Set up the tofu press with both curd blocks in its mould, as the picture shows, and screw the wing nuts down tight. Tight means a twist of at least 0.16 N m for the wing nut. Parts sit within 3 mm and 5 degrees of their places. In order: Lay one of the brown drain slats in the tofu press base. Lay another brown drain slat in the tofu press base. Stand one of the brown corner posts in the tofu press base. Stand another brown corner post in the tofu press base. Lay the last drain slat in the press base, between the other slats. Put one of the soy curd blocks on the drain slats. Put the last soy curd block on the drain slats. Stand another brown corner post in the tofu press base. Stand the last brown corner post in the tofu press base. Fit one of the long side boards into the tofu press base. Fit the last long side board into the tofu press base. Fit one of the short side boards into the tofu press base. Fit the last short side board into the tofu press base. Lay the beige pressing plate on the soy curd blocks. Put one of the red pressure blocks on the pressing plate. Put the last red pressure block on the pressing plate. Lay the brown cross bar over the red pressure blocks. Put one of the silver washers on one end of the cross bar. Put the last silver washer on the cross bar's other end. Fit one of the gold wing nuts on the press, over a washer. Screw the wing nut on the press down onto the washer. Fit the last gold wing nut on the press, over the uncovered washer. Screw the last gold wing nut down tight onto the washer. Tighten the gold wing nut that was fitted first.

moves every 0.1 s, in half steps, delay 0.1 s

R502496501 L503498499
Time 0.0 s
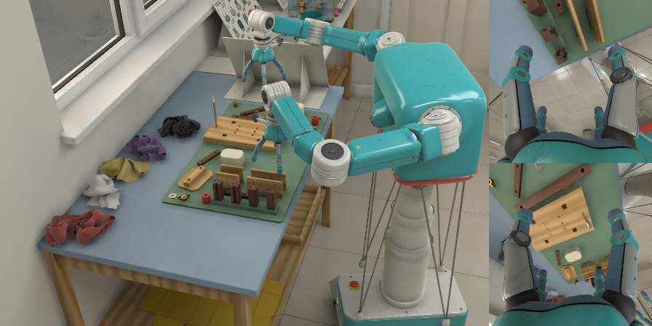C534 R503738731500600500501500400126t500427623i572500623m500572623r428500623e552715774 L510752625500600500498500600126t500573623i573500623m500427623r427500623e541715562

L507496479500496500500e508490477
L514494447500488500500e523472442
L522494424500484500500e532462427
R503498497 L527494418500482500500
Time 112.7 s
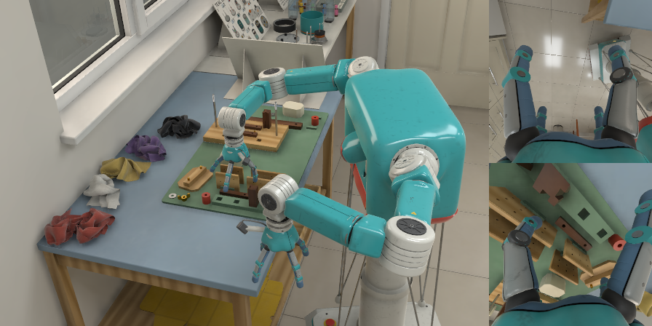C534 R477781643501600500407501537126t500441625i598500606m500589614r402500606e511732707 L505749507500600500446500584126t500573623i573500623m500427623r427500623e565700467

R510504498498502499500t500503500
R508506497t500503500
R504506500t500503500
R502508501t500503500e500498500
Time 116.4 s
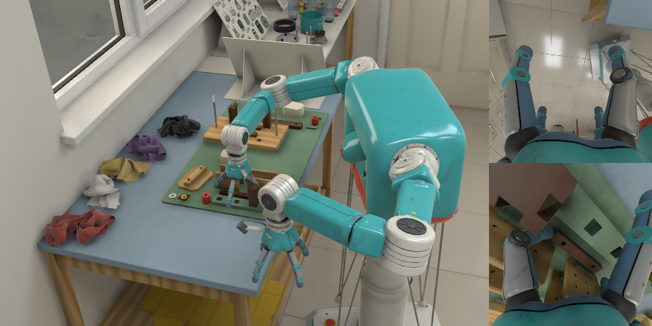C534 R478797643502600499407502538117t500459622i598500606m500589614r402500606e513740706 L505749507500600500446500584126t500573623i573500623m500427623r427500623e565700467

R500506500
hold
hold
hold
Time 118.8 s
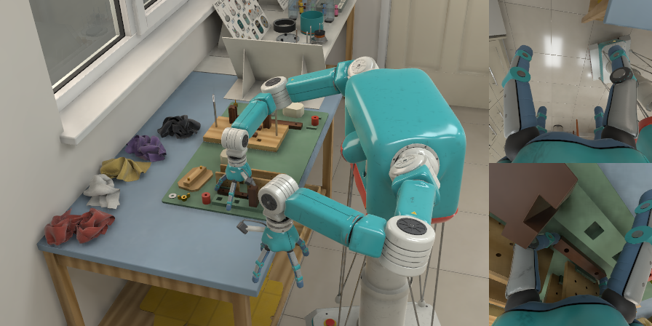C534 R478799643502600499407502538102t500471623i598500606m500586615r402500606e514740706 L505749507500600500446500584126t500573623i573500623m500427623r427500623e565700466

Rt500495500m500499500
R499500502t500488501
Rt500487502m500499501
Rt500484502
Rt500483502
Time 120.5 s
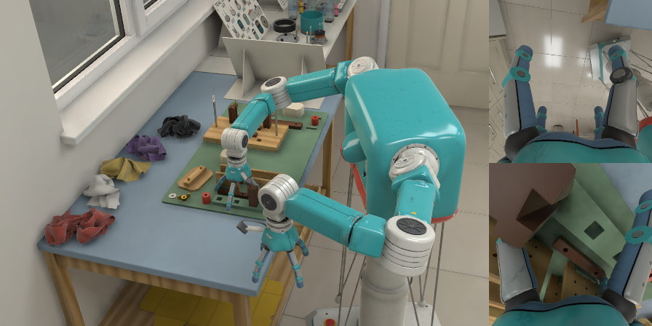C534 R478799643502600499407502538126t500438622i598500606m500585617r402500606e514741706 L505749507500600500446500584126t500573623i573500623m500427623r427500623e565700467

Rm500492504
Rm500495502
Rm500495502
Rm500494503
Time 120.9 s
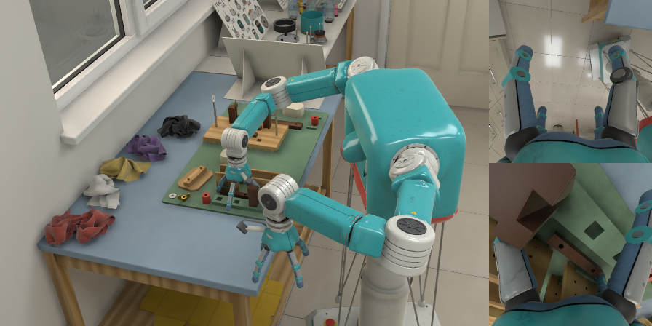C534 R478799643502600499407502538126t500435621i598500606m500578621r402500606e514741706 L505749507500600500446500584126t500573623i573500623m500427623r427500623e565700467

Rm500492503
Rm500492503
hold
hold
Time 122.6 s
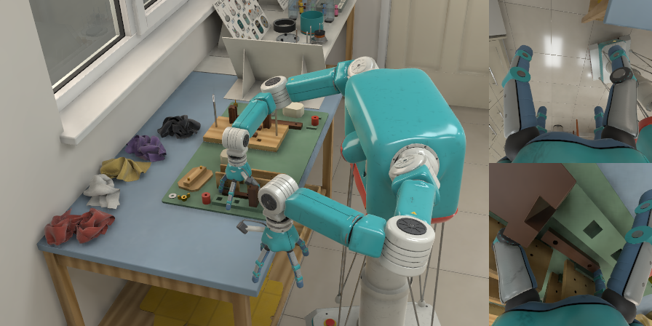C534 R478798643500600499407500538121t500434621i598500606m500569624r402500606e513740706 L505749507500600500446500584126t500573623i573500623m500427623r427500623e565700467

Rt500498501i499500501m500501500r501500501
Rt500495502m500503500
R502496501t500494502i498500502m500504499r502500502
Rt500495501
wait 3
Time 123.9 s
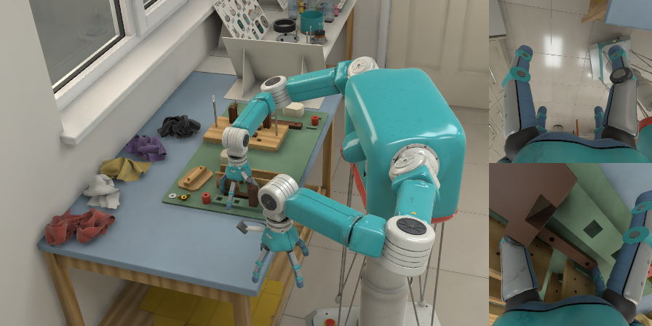C534 R478798643500600499407500538106t500440623i596500608m500559623r404500608e513740706 L505749507500600500446500584126t500573623i573500623m500427623r427500623e565700467

Rt500506500m500496500
Rt500498501m500495501r501500501
Rt500504502i496500503m500486501r503500503
Rt500510502i495500504m500477500r505500504
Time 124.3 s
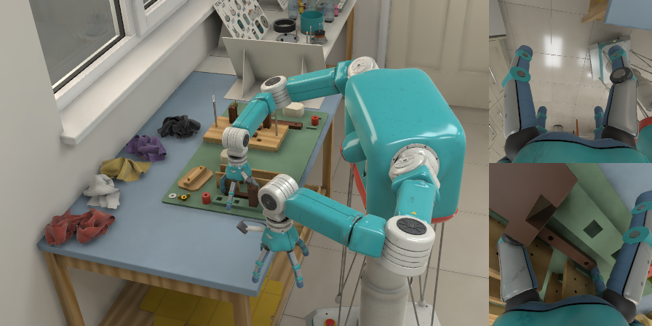C534 R478798643500600499407500538103t500440624i596500609m500556623r404500609e513740706 L505749507500600500446500584126t500573623i573500623m500427623r427500623e565700467

Rt500514502i495500504r505500504
Rt500518500i495500504m500477498r505500504
Ri495500504r505500504
Ri494500504r505500504
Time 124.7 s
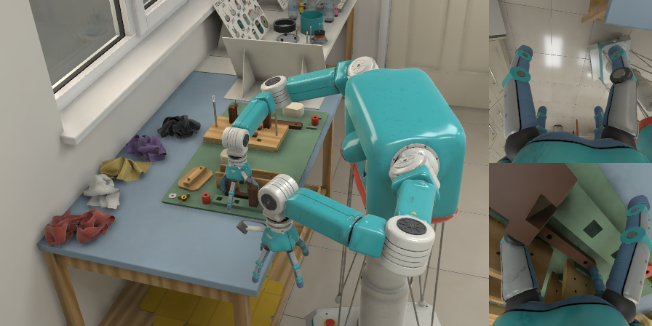C534 R478798643500600499407500538100t500441624i590500614m500555623r410500614e513740706 L505749507500600500446500584126t500573623i573500623m500427623r427500623e565700467

Rt500516500i494500504m500476498r506500504
Ri494500504r506500504
Ri494500503r506500504
Ri494500503r506500503
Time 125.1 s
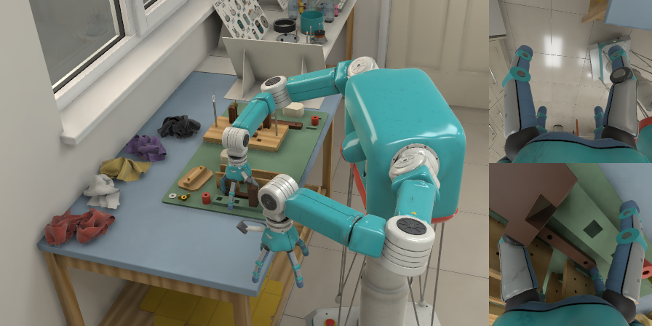C534 R478798643500600499407500538100t500441624i583500618m500555623r417500618e513740706 L505749507500600500446500584126t500573623i573500623m500427623r427500623e565700467

Ri494500503r504500502
hold
Ri496500502r503500501
hold
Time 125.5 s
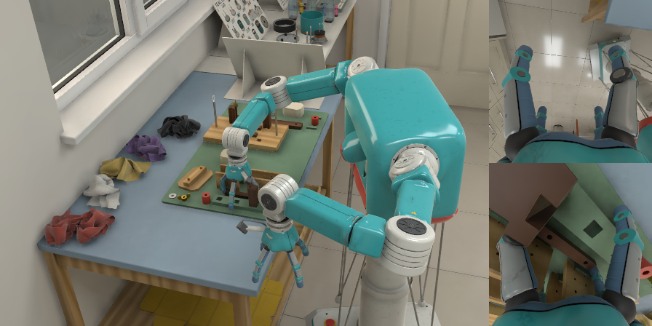C534 R478798643500600499407500538100t500441624i577500621m500555623r421500621e513740706 L505749507500600500446500584126t500573623i573500623m500427623r427500623e565700467

R502494501
R502490501t500517500r502500501
R501486498
R501484498
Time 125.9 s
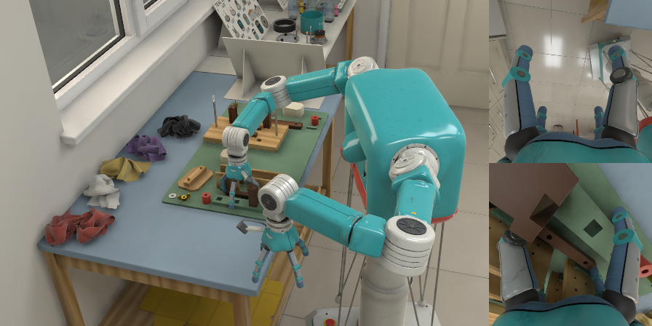C534 R478797643500600500407500538100t500441623i576500622m500555623r424500622e513740706 L505749507500600500446500584126t500573623i573500623m500427623r427500623e565700467

R502484501
R501484503
R501484503
R502486501
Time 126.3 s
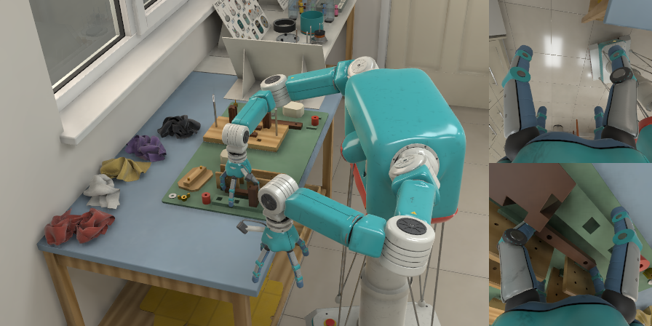C534 R478795643500600499407500538100t500441623i576500622m500555623r425500622e513738707 L505749507500600500446500584126t500573623i573500623m500427623r427500623e565700467

R502486501
R501484503
R502484501
R503486499
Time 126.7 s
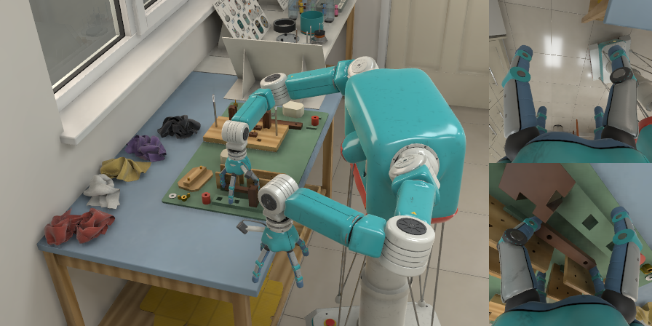C534 R478792643500600499407500538100t500441623i576500622m500555623r425500622e513737707 L505749507500600500446500584126t500573623i573500623m500427623r427500623e565700467

R503486499
R500484500
R500484500
R500486500
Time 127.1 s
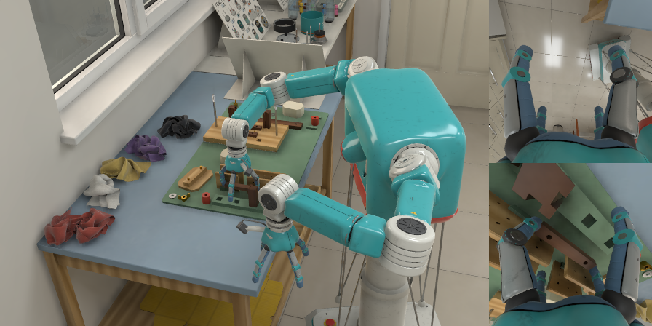C534 R478790643500600499407500538100t500441623i576500622m500555623r425500622e512736707 L505749507500600500446500584126t500573623i573500623m500427623r427500623e565700467

R502486501
R502484501
R500484500
R501484498
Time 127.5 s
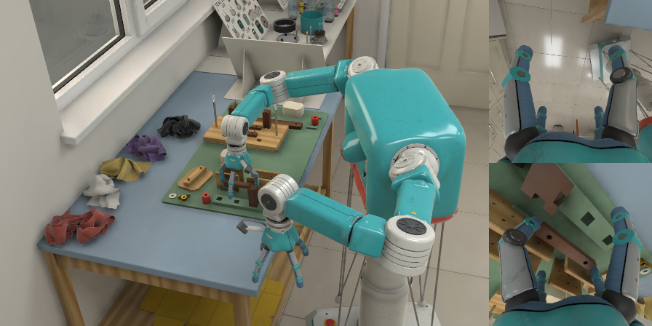C534 R478787643500600499407500537100t500441623i576500622m500555623r425500622e512735707 L505749507500600500446500584126t500573623i573500623m500427623r427500623e565700467

R501484498
R502484501
R502486501
R502486501
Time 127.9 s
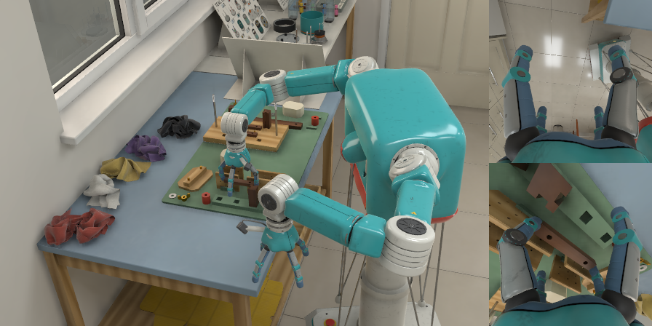C534 R478785643500600499407500538100t500441623i576500622m500555623r425500622e512734707 L505749507500600500446500584126t500573623i573500623m500427623r427500623e565700467

R503484499
R503484499
R503486499
R502486501
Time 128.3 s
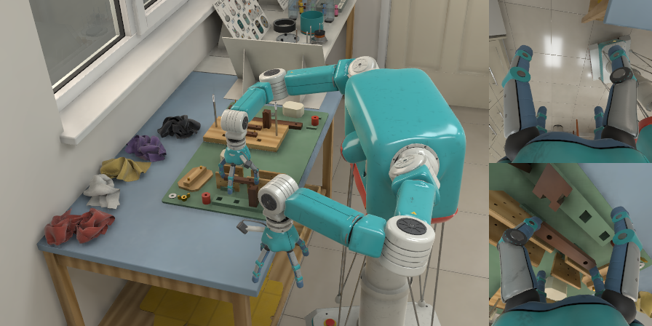C534 R478782643500600499407500538100t500441623i576500622m500555623r425500622e512733707 L505749507500600500446500584126t500573623i573500623m500427623r427500623e565700467

R502486501
R502488501
hold
hold
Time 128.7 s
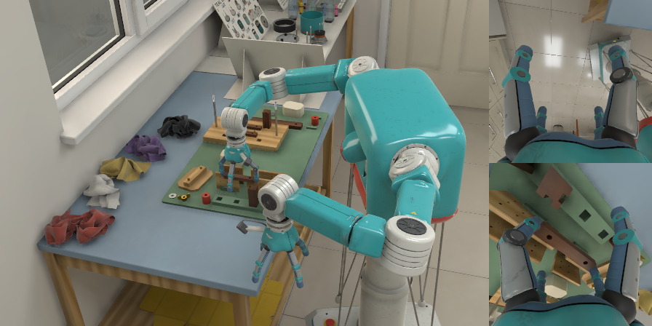C534 R478781643500600499407500538100t500441623i576500622m500555623r425500622e511732707 L505749507500600500446500584126t500573623i573500623m500427623r427500623e565700467

R501484498
R502472501
R504466517e502476516
R503468538
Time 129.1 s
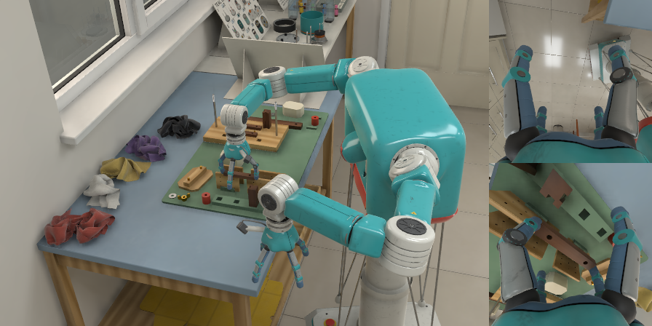C534 R478776644500600500407500538100t500441623i576500622m500555623r425500622e511729709 L505749507500600500446500584126t500573623i573500623m500427623r427500623e565700467

R504480556
R507494569
R507498573
R508496576
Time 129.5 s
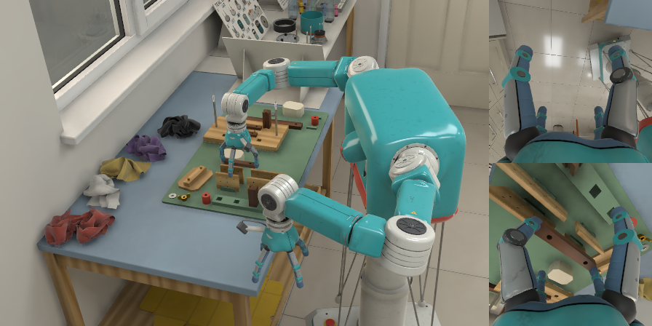C534 R479774658500600499407500538100t500441623i576500622m500555623r425500622e517727720 L505749507500600500446500584126t500573623i573500623m500427623r427500623e565700466

R507496575
R504496576
R504496576503500499500
R502496575
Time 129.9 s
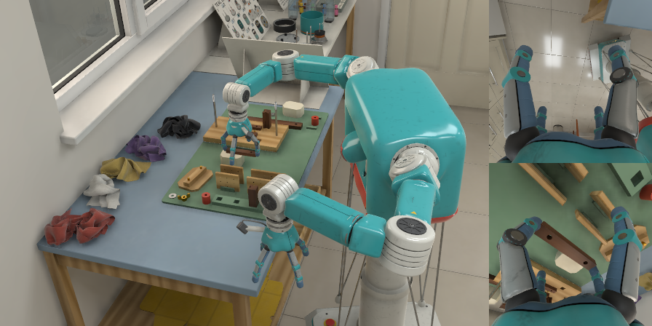C534 R480774675500600500407500538100t500441623i576500622m500555623r425500622e525725732 L505749507500600500446500584126t500573623i573500623m500427623r427500623e565700466

R500496574
R500496576
R504496576502502501500
R507496573
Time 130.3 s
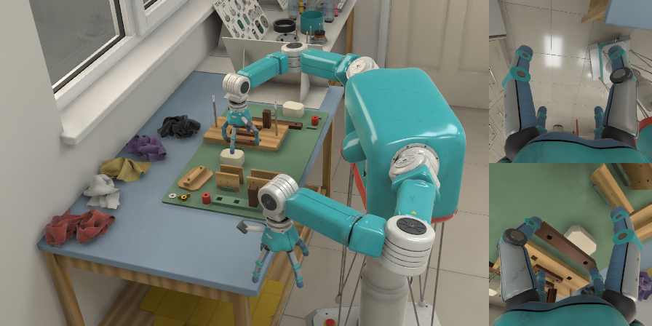C534 R480774691500600501408500538100t500441623i576500622m500555623r425500622e534722740 L505749507500600500446500584126t500573623i573500623m500427623r427500623e565700466

R509494574
R508494578
R504494580
R503494578
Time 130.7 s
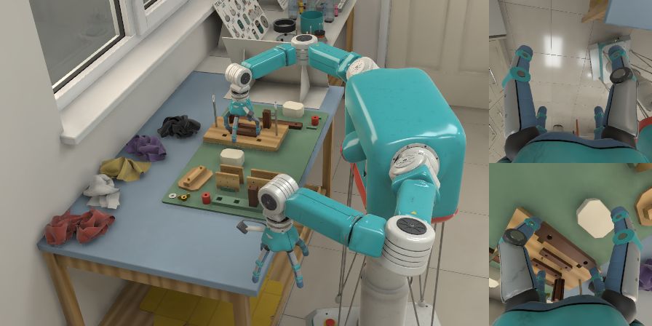C534 R481774708500600501408500538100t500441623i576500622m500555623r425500622e543718747 L505749507500600500446500584126t500573623i573500623m500427623r427500623e565700466

R503496573
R505498570501502503500
R507498573e532478516
R507500573
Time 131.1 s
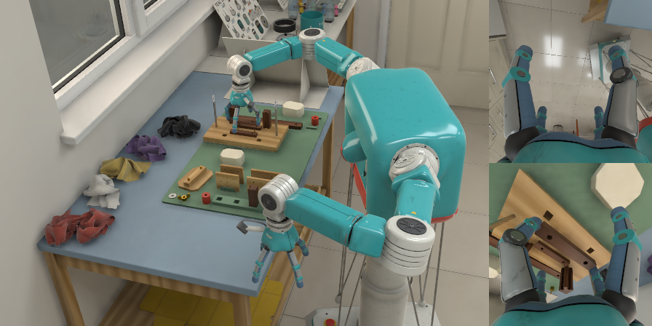C534 R482774724499600501408499539100t500441623i576500622m500555623r425500622e550715751 L505749507500600500446500584126t500573623i573500623m500427623r427500623e565700466

R507508564
R504516550
R502522529
R502524510
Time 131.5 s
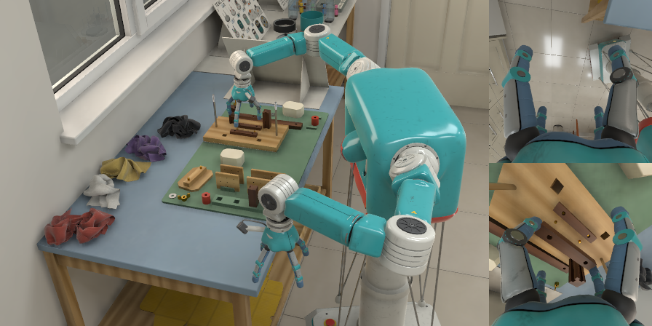C534 R483778735499600501408499539100t500441623i576500622m500555623r425500622e553714752 L505749507500600500446500584126t500573623i573500623m500427623r427500623e565700466

R502524501
R501520498
R503516499
R502512501
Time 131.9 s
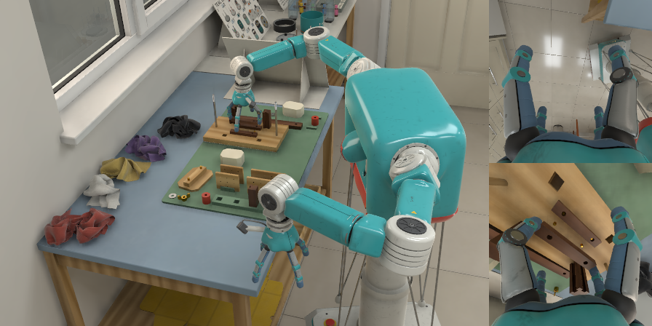C534 R483783735499600501408499539100t500441623i576500622m500555623r425500622e553717752 L505749507500600500446500584126t500573623i573500623m500427623r427500623e565700466

R502508501
R503506499
R503504499
R501504498
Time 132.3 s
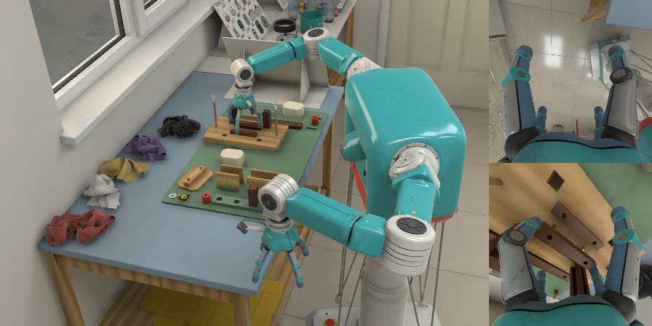C534 R483785735499600501408499539100t500441623i576500622m500555623r425500622e553717752 L505749507500600500446500584126t500573623i573500623m500427623r427500623e565700466

R500502500
R502502501
R502500501
R501500498
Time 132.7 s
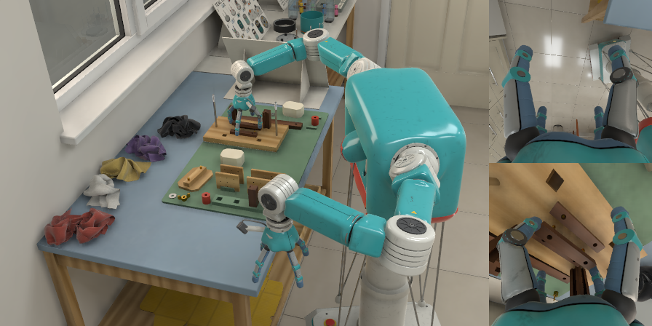C534 R483786735499600501408499539100t500441623i576500622m500555623r425500622e553718752 L505749507500600500446500584126t500573623i573500623m500427623r427500623e565700466

R500500500
hold
hold
hold
R503500499498500499500
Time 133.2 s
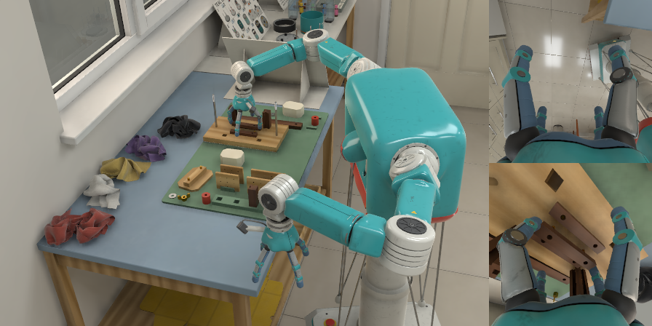C534 R483787735499600501408499539100t500441623i576500622m500555623r425500622e552718752 L505749507500600500446500584126t500573623i573500623m500427623r427500623e565700466

R503502499
R501504498498500499500
R501504498498500499500
R503504499498502499500
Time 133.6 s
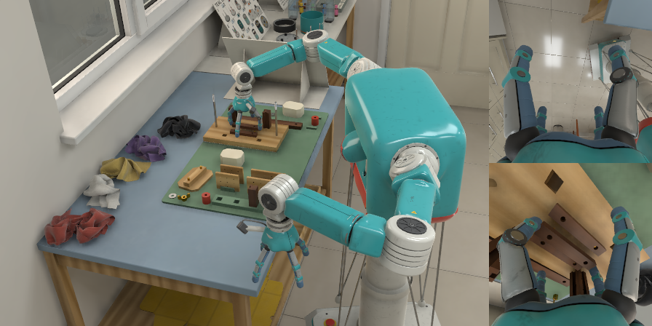C534 R483788735500600500408500539100t500441623i576500622m500555623r425500622e552719751 L505749507500600500446500584126t500573623i573500623m500427623r427500623e565700466

R503502499498502499500
R503500499498500499500
Rt500516501m500476499
hold
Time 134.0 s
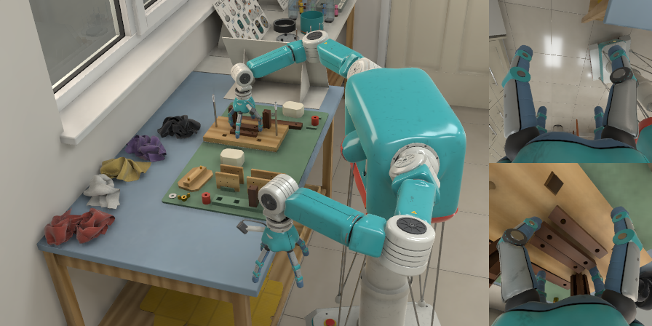C534 R483789735501600499408501540100t500440624i576500622m500554623r425500622e552720751 L505749507500600500446500584126t500573623i573500623m500427623r427500623e565700466

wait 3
R500498500
hold
R499498502
R499500502
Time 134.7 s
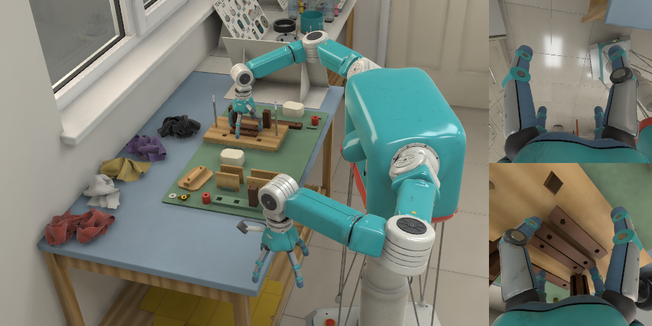C534 R483790735500600499408501540100t500440624i576500622m500554623r425500622e552720751 L505749507500600500446500584126t500573623i573500623m500427623r427500623e565700466

R500502500
R500502500
R502502501
R502502501
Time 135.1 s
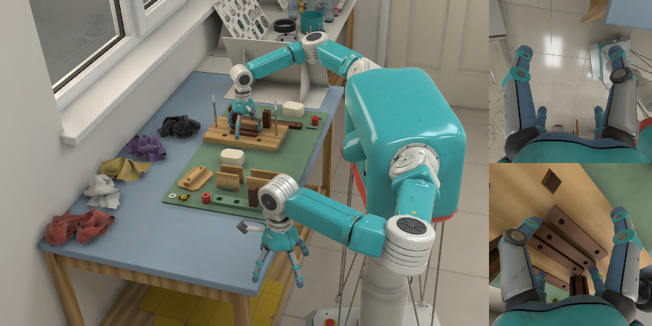C534 R483791735500600499408501540100t500440624i576500622m500554623r425500622e552721751 L505749507500600500446500584126t500573623i573500623m500427623r427500623e565700466

R502502501
R502502501
R503502499
hold
R500498500
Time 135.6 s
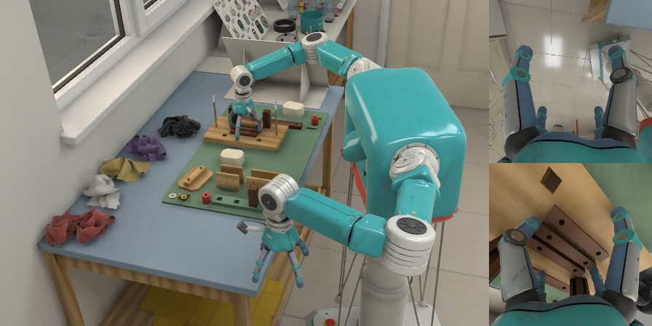C534 R483792735500600499408501540100t500441624i576500622m500554623r425500622e552721751 L505749507500600500446500584126t500573623i573500623m500427623r427500623e565700466

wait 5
R502498501t500516500m500478499
Rt500508500m500489500
R502496501t500499500m500500501
Rt500498500m500502500
Rt500497501m500503500
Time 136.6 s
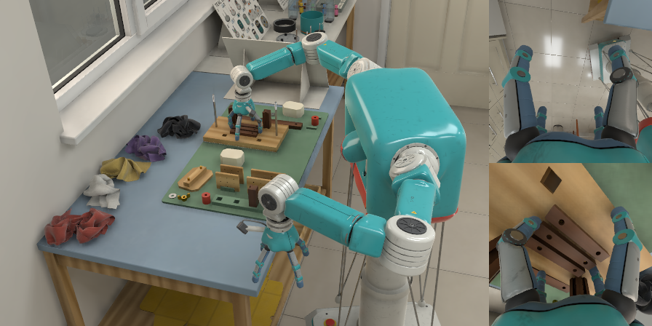C534 R483792735500600499408501540104t500439623i576500622m500556623r425500622e552721751 L505749507500600500446500584126t500573623i573500623m500427623r427500623e565700466

Rt500497501m500503500
Rt500493500i507500497m500511500r493500497
Rt500495500i511500494r487500493
Rt500498499i512500493r484500490
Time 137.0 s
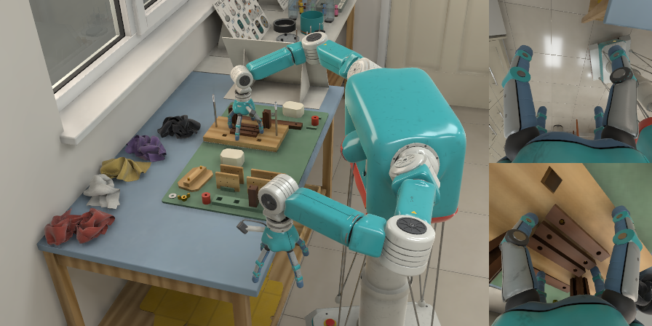C534 R483792735501600499408501540120t500432624i581500619m500565624r419500620e552721751 L505749507500600500446500584126t500573623i573500623m500427623r427500623e565700466

R500494500i511500493r487500491
R502484501i510500493r491500493
R502468501i508500494r495500495
R500452500r497500497
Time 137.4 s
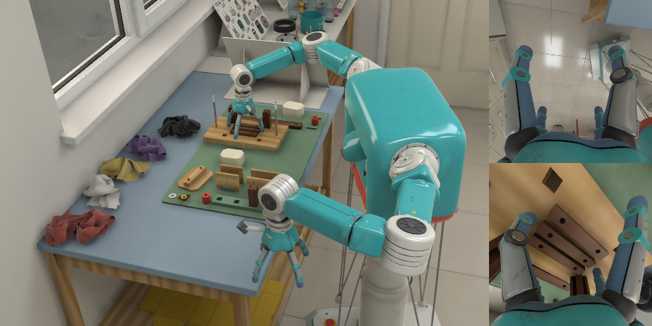C534 R483789735500600499408501540122t500433623i593500611m500568623r406500611e552720751 L505749507500600500446500584126t500573623i573500623m500427623r427500623e565700466

R500440500i503500497
R503428503
R507424509
R519442532
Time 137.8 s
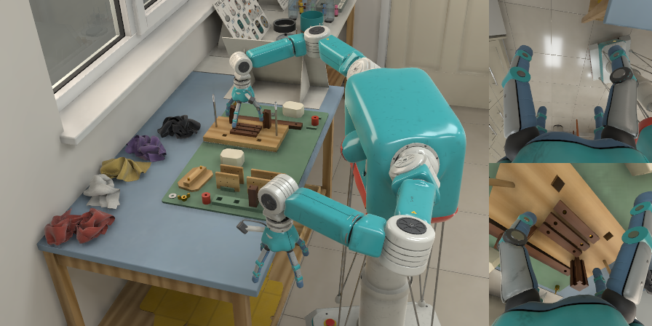C534 R483775736500600499408501540122t500433623i596500609m500568623r404500609e554713752 L505749507500600500446500584126t500573623i573500623m500427623r427500623e565700466

R529464554
R534482567500502500500
R535492570
R539498571500504500500
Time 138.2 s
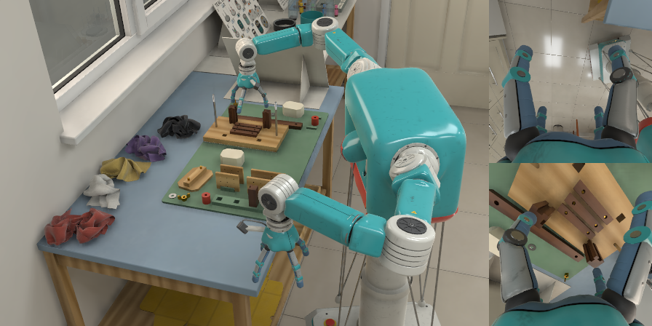C534 R490770749500600499408501540122t500433623i596500608m500568623r404500609e562707755 L505749507500600500446500584126t500573623i573500623m500427623r427500623e565700466

R544502569
R556502557502504501500
R566500544
R570500535500502500500
